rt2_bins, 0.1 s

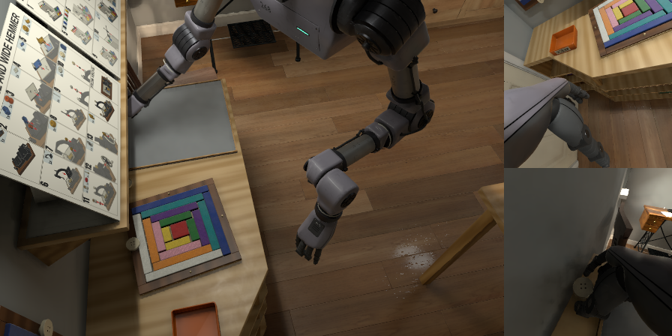R 440 -597 818, 44 -14 -88, -43 -90 -7, 31, tips 15 15 124, 23 78 126, 5 43 74, -11 40 66, -27 38 59. L 224 299 915, -38 0 -92, -92 -1 38, 96, tips 15 12 123, 26 -105 124, 5 -106 125, -16 -106 122, -40 -102 103. Base. Camera 628 542 1881, -35 -44 -82, -76 65 -3

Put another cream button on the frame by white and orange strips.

0 128 128 128 128 128 128 176 128 129 128 128 126 128 128 128 128 128 128 128 128 128 128 128 128 128 128 128 128 0 128 128 128 128 128 128 128 128 128 128 128 128 128 128 128 128 128 128
